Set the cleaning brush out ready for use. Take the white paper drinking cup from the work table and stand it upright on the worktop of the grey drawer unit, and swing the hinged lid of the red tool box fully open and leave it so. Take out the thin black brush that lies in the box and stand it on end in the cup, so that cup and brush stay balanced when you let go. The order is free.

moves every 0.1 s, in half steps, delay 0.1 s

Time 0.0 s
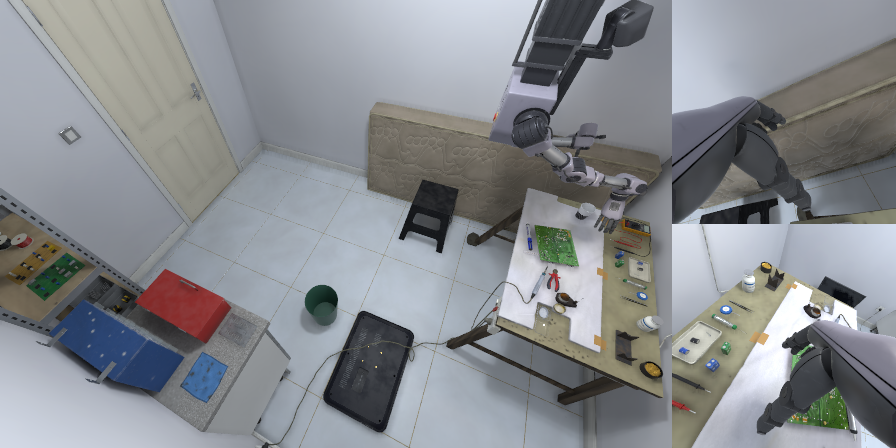C553 R830818481529595507452521415096t515488623i526605624m505606625r484606622l460602603e749741499 L834802603516598490472495404096t515512623i526395624m505394625r484394622l460398603e743774605

hold
R496496486498502498500 L501500494498504498500
R488492465498502496500 L500500486495510494500
R479488440495504494500 L499498474491516491500
R471482421493506491500 L500498464487522487500
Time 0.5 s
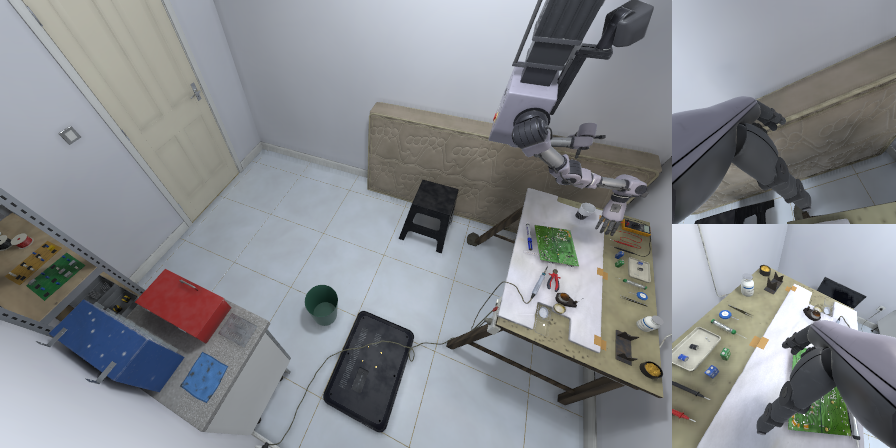C553 R827816473532595504451521416096t515488623i526605624m505606625r484606622l460602603e744747499 L834801599519597486465493407096t515512623i526395624m505394625r484394622l460398603e740774605

R470478409491508489500 L505498457484526486500
R468480405489508489500 L503498457484526484500
R463478403489506489500 L505496457484528484500
R460478408487506489500 L503498457484528484500
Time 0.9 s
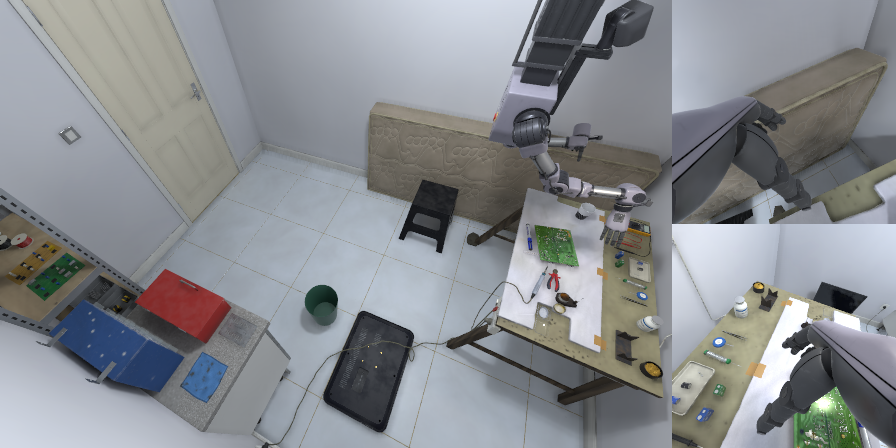C553 R821811453540592496448519417096t515488623i526605624m505606625r484606622l460602603e734756493 L836801590525592470446488417096t515512623i526395624m505394625r484394622l460398603e734775605

R456478408485504490500 L503498457484528484500
R454478410485502490500 L503498457484526484500
R452476411485502490500 L505496457484526484500
R450476413485502492500 L505498457484528484500
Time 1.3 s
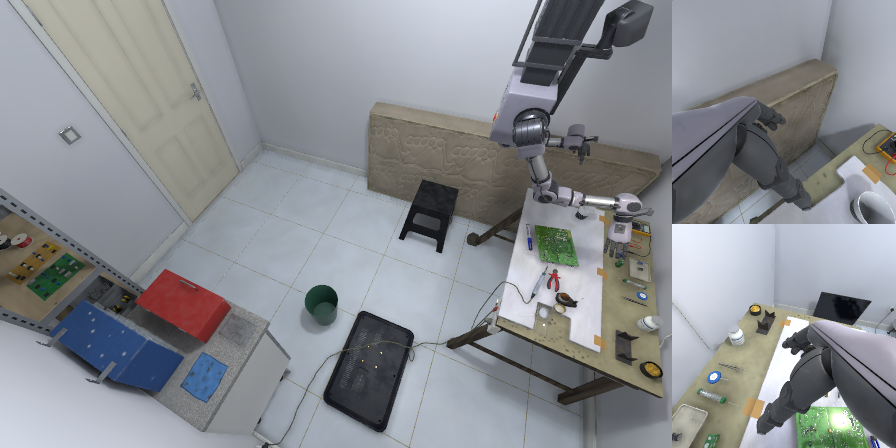C553 R811806432546587485447514416096t515488623i526605624m505606625r484606622l460602603e722762485 L837800579528585454428486431096t515512623i526395624m505394625r484394622l460398603e728775606

R448476413483500492500 L505498457484528484500
R444476414481498492500 L505498457484528484500
R443474418479496492500 L505498457484528486500
R441472420477494490500 L505498457484528486500
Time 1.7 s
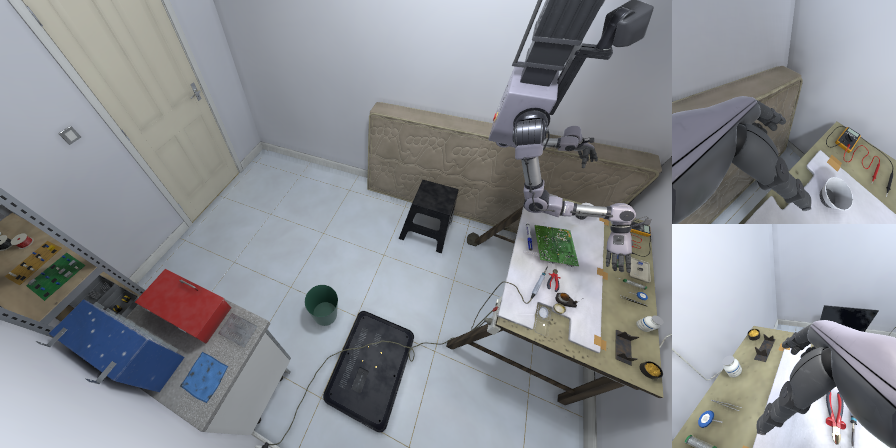C553 R799800413552581474449505414096t515488623i526605624m505606625r484606622l460602603e709766475 L838799569526575439414489450096t515512623i526395624m505394625r484394622l460398603e726775608

R437472422475490491500 L505500457484526484500
R433470423471488493500 L505500457482528484500
R436466432471484493500 L505500457484528486500
R444466448471482493500 L508498461486524485500
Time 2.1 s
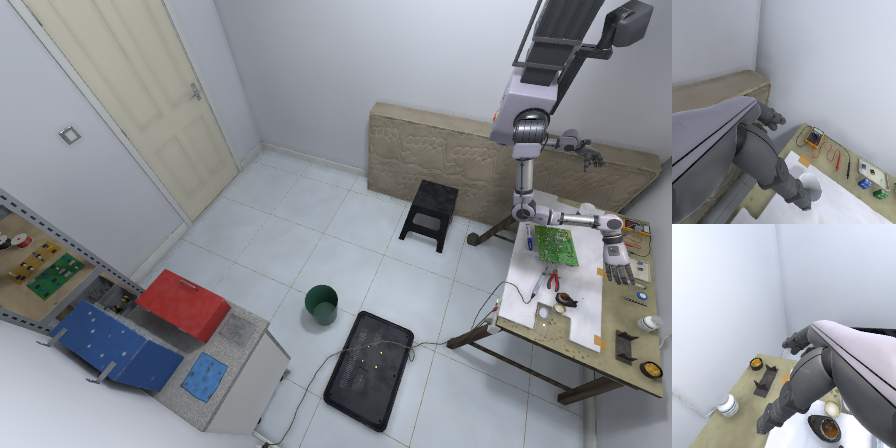C553 R786793396559572464457490410096t515488623i526605624m505606625r484606622l460602603e690766464 L839798559520564426405495470096t515512623i526395624m505394625r484394622l460398603e728774610

R449466459471478493500 L506500467487520487500
R455468475471476495500 L503500475489516491500
R465468490474474497500 L502498486495510494500
R472468503476472499500
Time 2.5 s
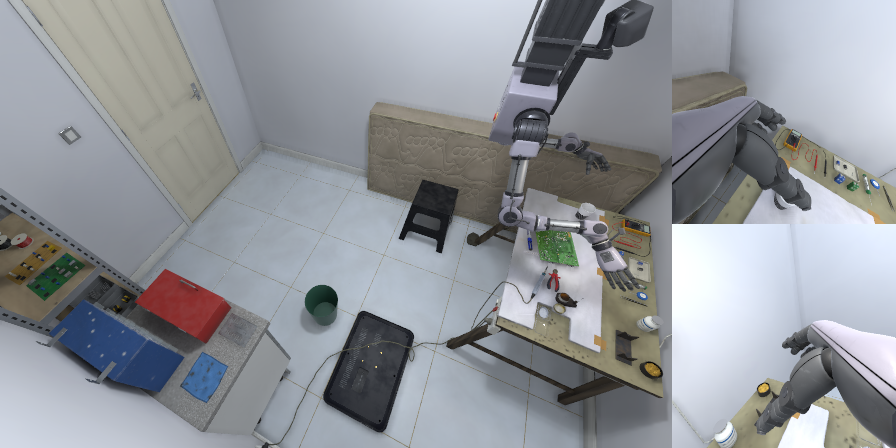C553 R777785390569562461473472408096t515488623i526605624m505606625r484606622l460602603e672762457 L840798553515558420402500482096t515512623i526395624m505394625r484394622l460398603e730774611

R479470514478472498500
R485472526480472498500
R488472538482468500500
R491472545482468502500
